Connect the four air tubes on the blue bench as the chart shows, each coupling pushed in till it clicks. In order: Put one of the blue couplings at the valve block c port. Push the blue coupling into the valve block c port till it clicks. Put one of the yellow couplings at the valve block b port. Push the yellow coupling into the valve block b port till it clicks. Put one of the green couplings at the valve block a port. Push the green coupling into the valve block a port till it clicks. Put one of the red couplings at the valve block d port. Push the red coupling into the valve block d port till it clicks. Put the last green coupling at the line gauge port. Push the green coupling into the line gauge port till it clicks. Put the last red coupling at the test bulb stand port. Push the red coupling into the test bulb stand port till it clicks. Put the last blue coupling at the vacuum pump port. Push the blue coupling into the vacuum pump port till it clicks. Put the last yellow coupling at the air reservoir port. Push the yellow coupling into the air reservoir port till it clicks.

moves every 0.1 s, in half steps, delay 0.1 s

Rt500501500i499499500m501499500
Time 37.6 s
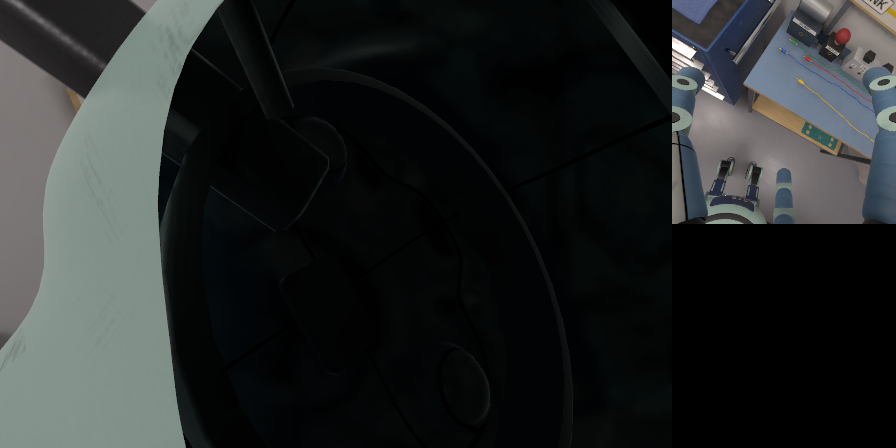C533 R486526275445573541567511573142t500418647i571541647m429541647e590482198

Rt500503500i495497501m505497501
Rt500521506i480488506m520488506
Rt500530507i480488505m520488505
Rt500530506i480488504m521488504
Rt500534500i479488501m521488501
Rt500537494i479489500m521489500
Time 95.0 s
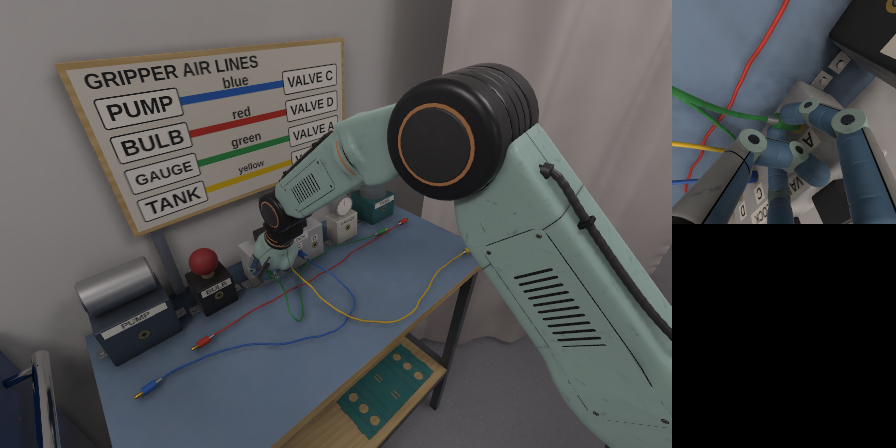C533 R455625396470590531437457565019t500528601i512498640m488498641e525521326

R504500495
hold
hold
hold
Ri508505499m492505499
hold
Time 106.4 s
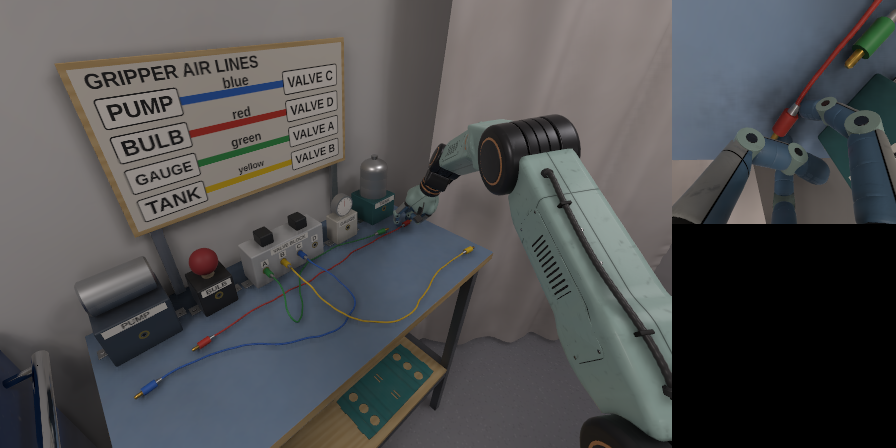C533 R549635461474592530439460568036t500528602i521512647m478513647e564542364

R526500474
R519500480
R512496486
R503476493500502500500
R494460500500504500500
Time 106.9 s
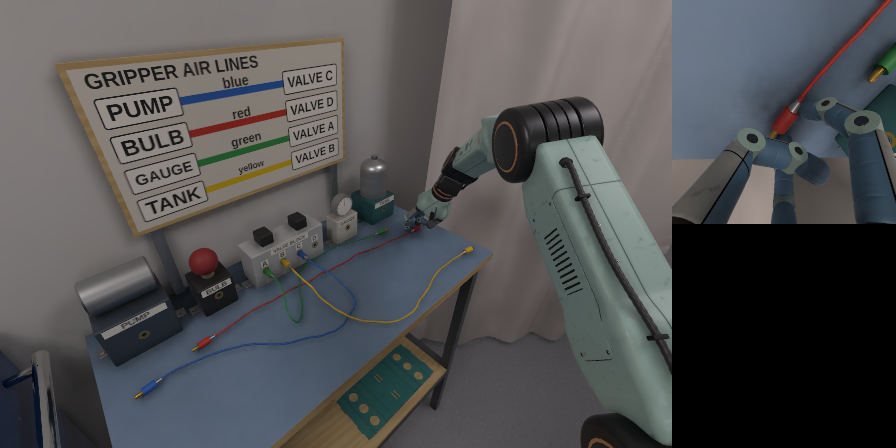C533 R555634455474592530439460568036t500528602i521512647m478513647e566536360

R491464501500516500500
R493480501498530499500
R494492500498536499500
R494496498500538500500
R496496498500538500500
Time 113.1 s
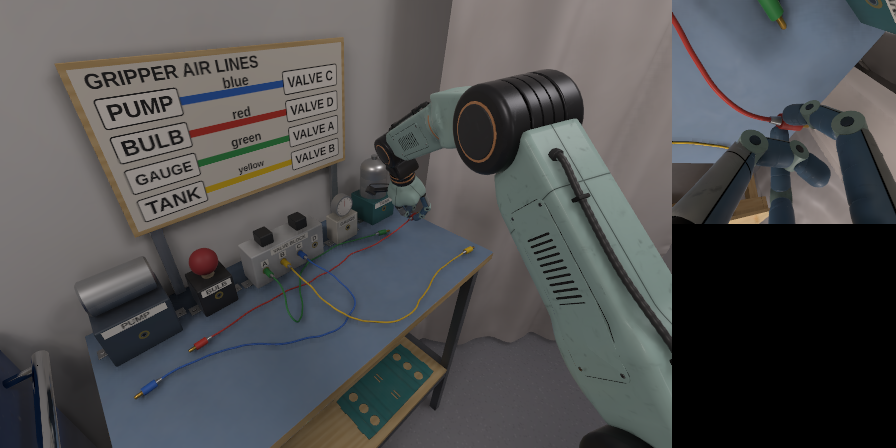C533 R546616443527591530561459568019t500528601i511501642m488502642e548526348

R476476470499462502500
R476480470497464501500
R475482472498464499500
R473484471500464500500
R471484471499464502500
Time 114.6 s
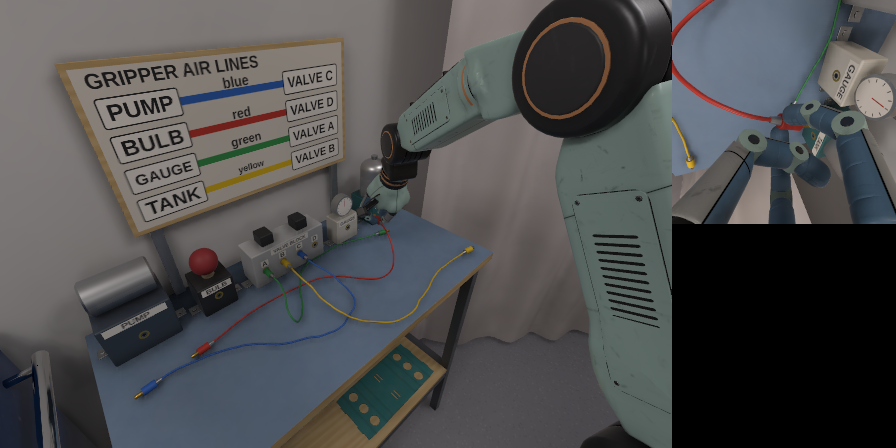C533 R520605420488592539472460587019t500528601i511501642m488502642e550507324

R462498478499464502500
R455500477498464499500
R447500476498464499500
R431504478499468502500
R420510480499476502500
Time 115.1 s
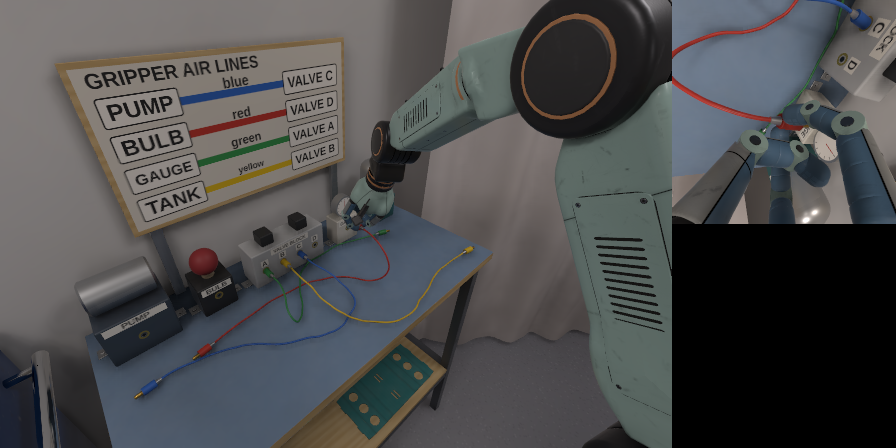C533 R507605414477592532444460573019t500528601i511501642m488502642e549506322

R423514492500488500500
R432516506500496500500
R453516515
R469512517
R486506512
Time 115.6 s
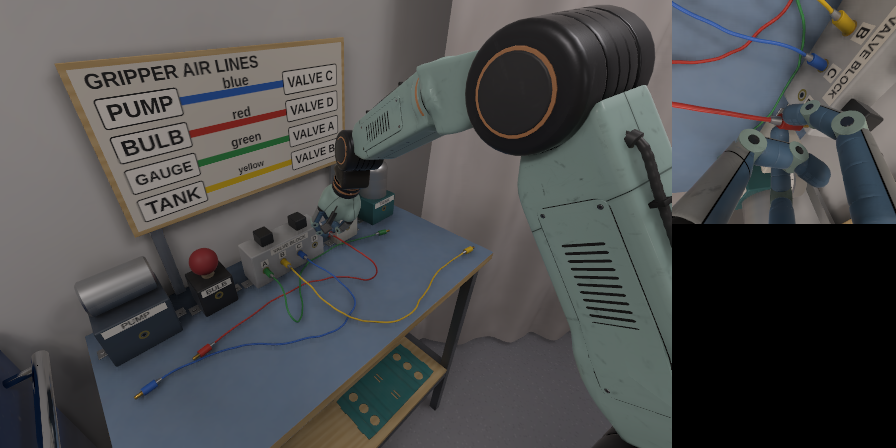C533 R490609414474592529439461568019t500528601i511501642m488502642e542511327

R496502505
hold
hold
R501524498502502501500
R501550498500504500500
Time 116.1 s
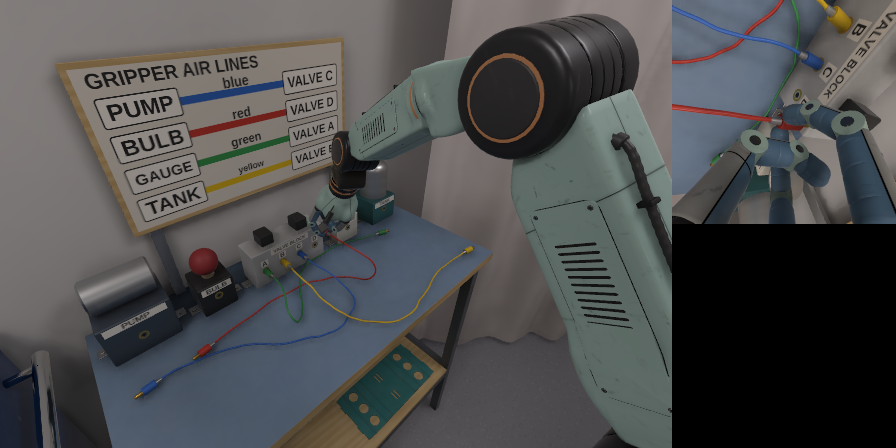C533 R489609415474592530439460568019t500528601i511501642m488502642e541513328

R499564497500506500500
R498564499500506500500
R494548504
R489528511
R486512514
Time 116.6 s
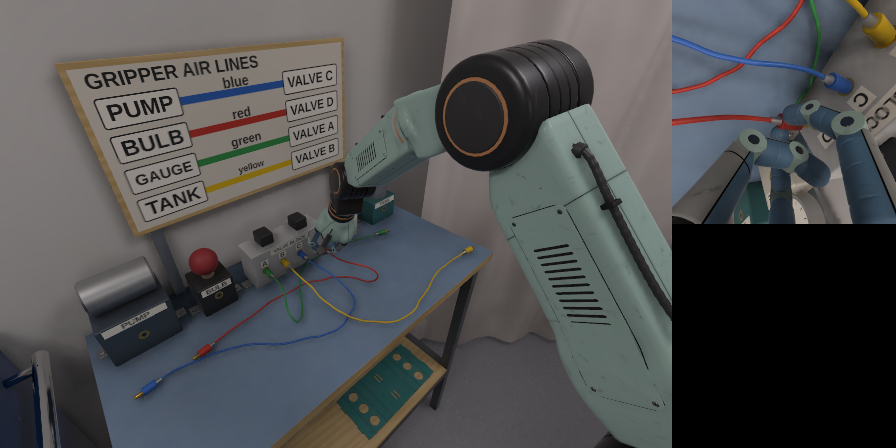C533 R488624416475592531442460571019t500528601i511501642m488502642e538517333

R488504512
R491500511
R491500511
R488500512
R488500512
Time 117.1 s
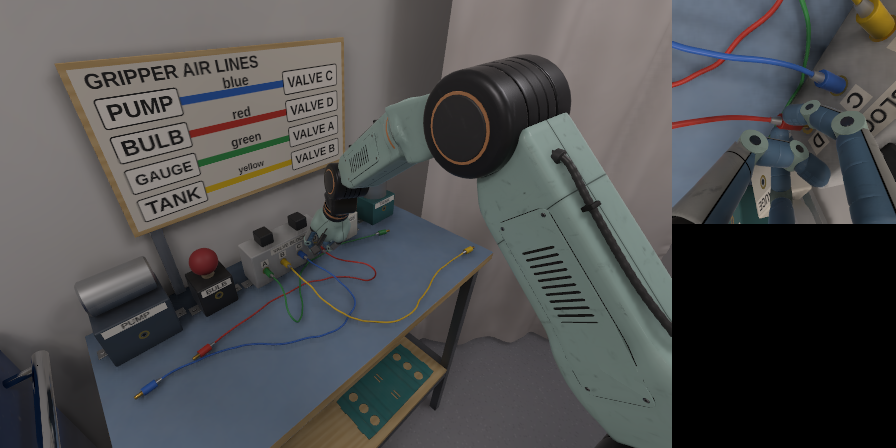C533 R485625419475592531442460571019t500528601i512500642m488502642e536521336

R488500512
R488500514
R490500509
hold
R500500500
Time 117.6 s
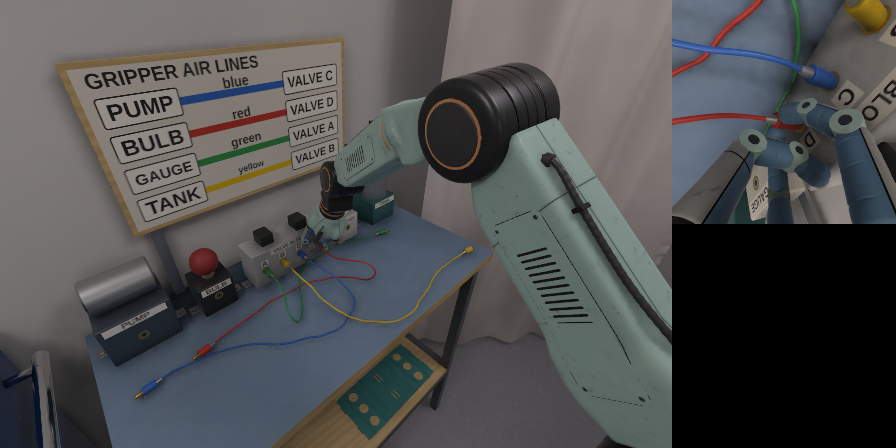C533 R483625421475592530442461571019t500528601i511497641m488498641e535523337

R504500495
R504500495
hold
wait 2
Ri508505499m492505499
hold
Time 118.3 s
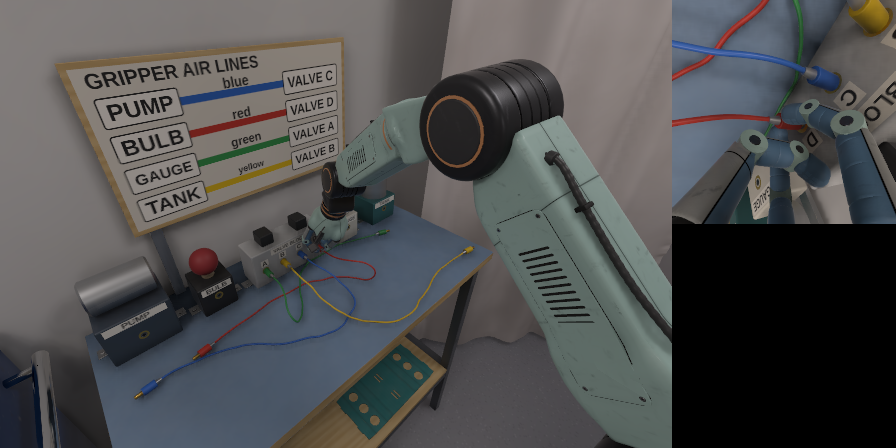C533 R484625420475592531442460571019t500528601i512500642m488501642e535522336

Rt500500501i508504498m492504498
Ri510506500m490506500
Rt500500502i504506504m496505504
Ri498504504m502503504
Ri495502503m506501503
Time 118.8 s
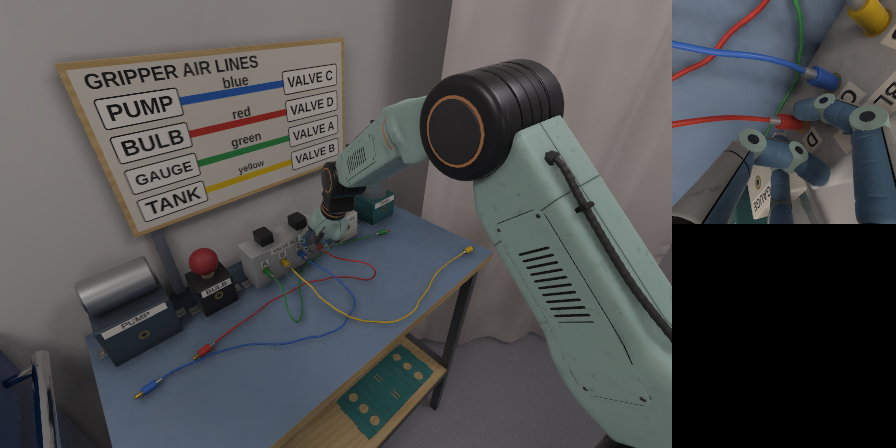C533 R484625420475592531442460571035t500528602i522507641m477508641e535522336

Ri497501503m504501503
hold
Ri500501502
hold
hold
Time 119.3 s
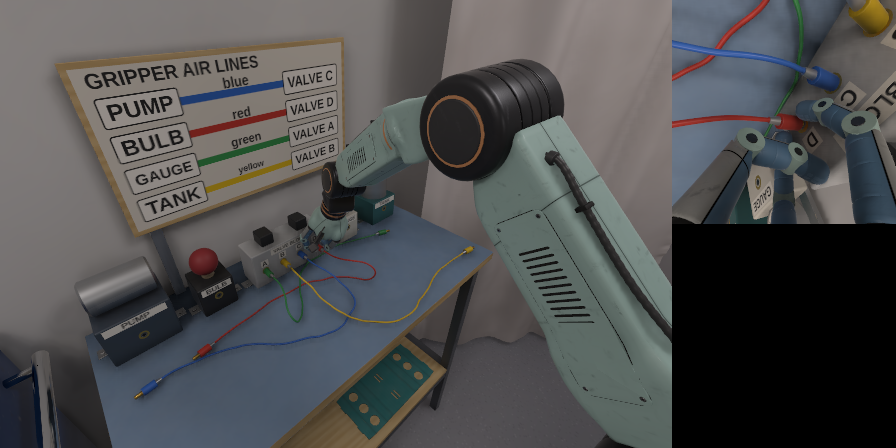C533 R484625420475592531442460571032t500528603i519510646m481510646e535522336

R506502492503498503500
R512504486505496504500
R518502484507496505500
R517502485507496505500
R510502491
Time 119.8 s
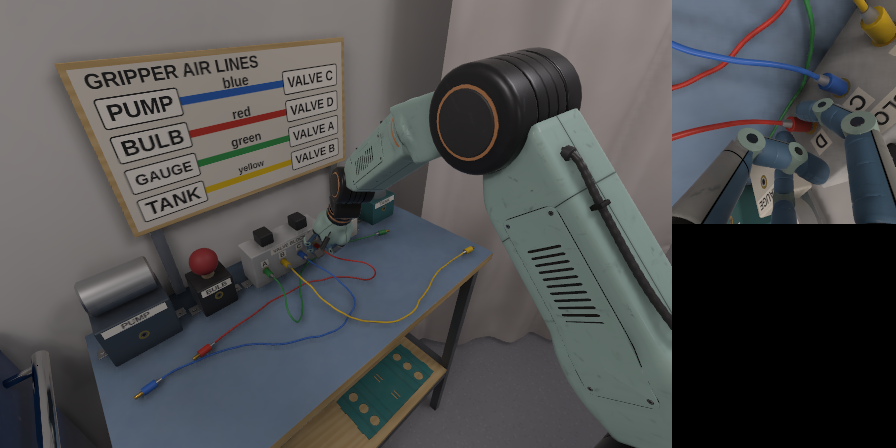C533 R486625417471590534441456568032t500528603i519510646m482510647e537519334

hold
hold
hold
Ri491496500m508495500
Ri489494499m511494499
Ri488494498m512493498
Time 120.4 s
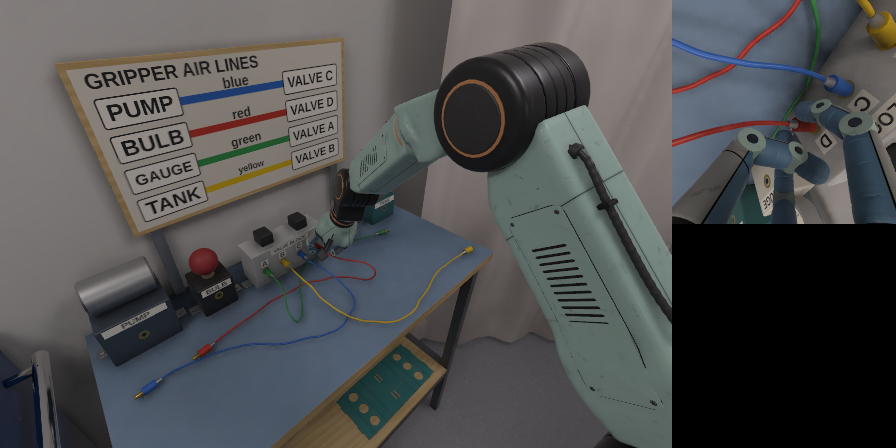C533 R487626417470589534441455567027t500528603i515509647m485509647e538518334

Ri489494496m511494496
Ri488493495m512494495
Ri486492492m514493492
Ri486494493
Rm514496493
